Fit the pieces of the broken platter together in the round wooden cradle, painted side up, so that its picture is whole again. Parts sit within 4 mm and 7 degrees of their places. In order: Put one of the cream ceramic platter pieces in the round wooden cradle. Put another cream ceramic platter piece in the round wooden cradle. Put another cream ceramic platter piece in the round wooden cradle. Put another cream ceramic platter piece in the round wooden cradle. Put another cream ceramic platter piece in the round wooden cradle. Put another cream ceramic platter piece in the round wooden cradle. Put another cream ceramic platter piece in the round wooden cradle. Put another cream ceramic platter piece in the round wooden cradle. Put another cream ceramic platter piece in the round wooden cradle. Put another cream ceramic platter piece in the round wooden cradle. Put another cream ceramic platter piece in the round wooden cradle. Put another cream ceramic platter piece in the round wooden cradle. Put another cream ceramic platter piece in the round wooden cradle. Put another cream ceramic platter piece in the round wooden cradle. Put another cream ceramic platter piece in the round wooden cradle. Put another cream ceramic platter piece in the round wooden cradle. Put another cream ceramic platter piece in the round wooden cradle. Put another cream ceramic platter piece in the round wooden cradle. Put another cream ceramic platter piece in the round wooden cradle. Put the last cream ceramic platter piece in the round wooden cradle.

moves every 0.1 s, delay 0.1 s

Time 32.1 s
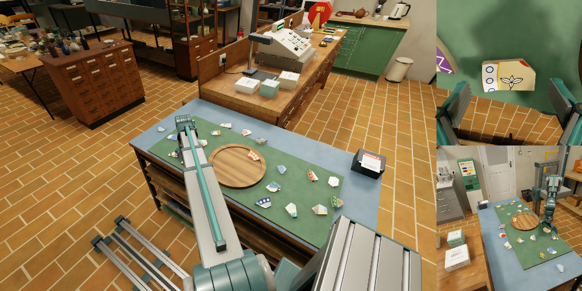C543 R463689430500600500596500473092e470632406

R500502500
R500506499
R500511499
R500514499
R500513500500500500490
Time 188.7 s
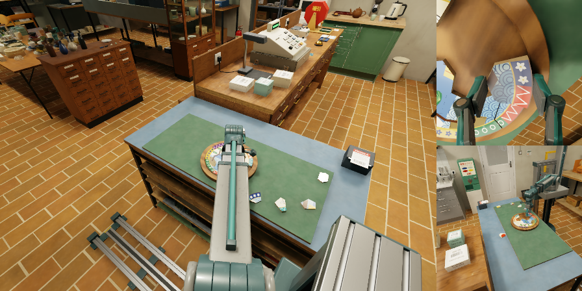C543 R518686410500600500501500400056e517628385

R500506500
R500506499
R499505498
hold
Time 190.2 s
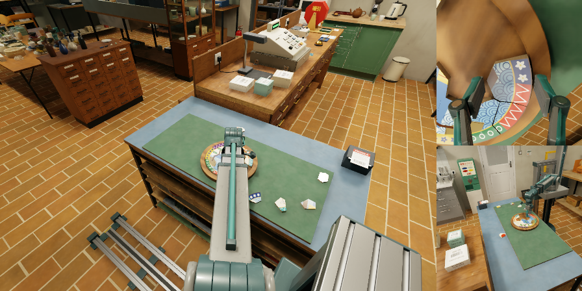C543 R518689409500600500501500400063e517631384

R500475500
R500466500
R500467500
R500476499
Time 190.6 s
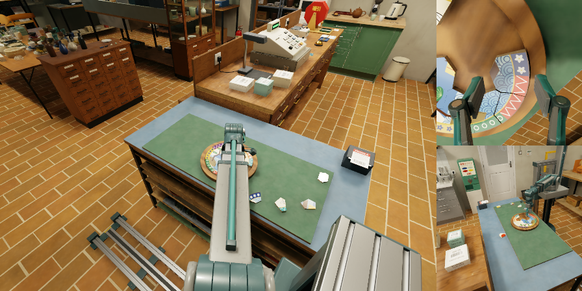C543 R518682409500600500501500400063e517625384

R500487500
R500494500
hold
hold
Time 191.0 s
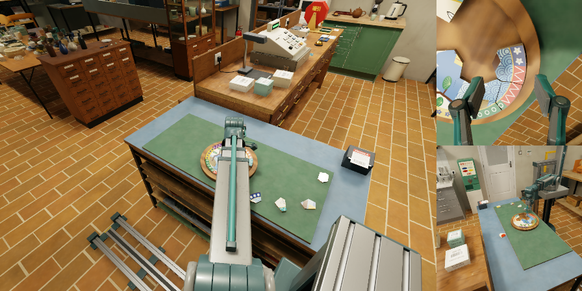C543 R518675409500600500501500400063e517620384

hold
B497500500
B487500500
B473500500
B459499500
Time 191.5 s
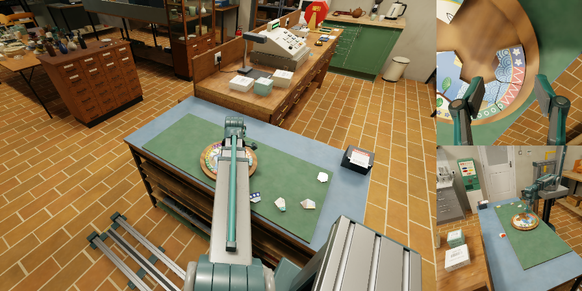C543 R519675408500600500501500400063e518620383

B449498500
B442498500
B438498500
B438498501
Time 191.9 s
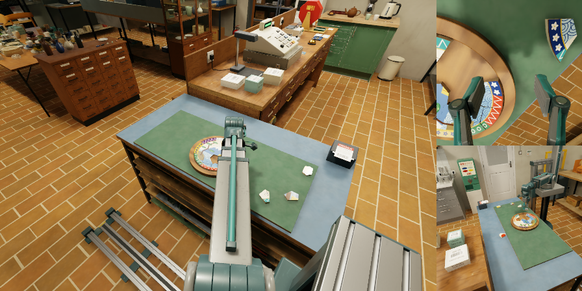C542 R520673407500600500501500400063e518618382

B442499501
B450499500
B460499500
B473499500
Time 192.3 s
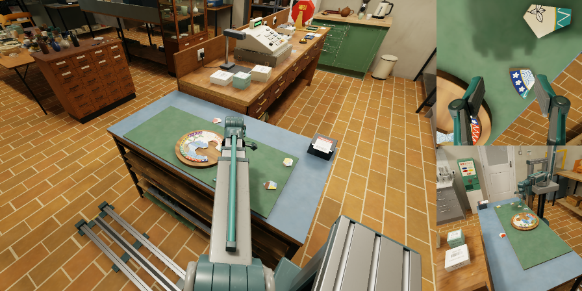C543 R514674404499600500501500400063e512619379

B487499500
hold
hold
hold
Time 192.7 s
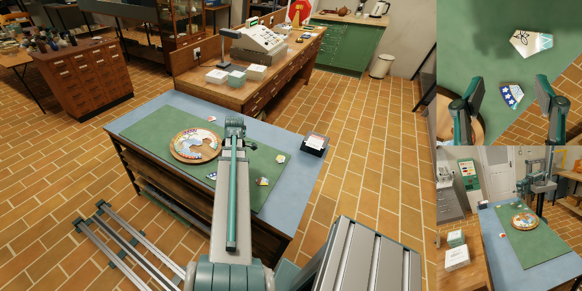C542 R511670410499600500500500400063e510615385

hold
hold
R497500500500498500500
R493500499500495500500
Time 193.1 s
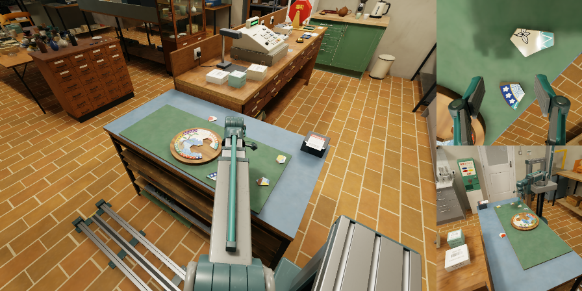C542 R512670410500600500500500400063e510615385

R483501498500489500500
R472503497500482500497
R463510497500475500500
R459518497500472500507
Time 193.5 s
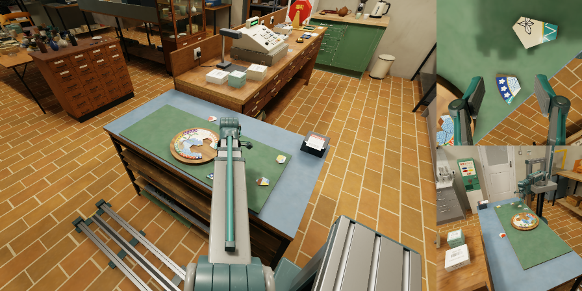C542 R505671409500600500515500401063e506615384

R464524497500475500500
R473526497500481500500
R484522498500489501500
R492515499
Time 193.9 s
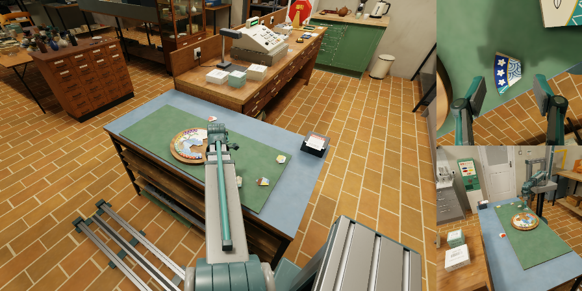C542 R494679408501600500541500409060e496621383

hold
hold
hold
hold
R501504501
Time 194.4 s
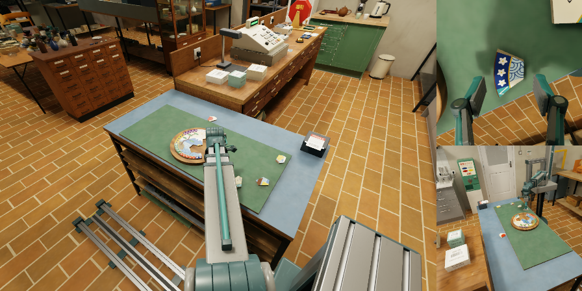C542 R493681408500600500544500410060e495624383

R501509501
R500513500
R500515500500499500490
R500513500
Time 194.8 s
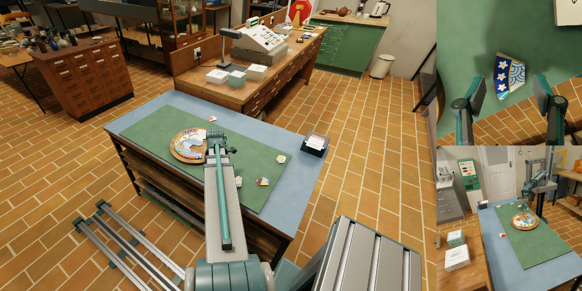C542 R493684408499600500543500410060e495626383

R500509500
R500505500
hold
hold
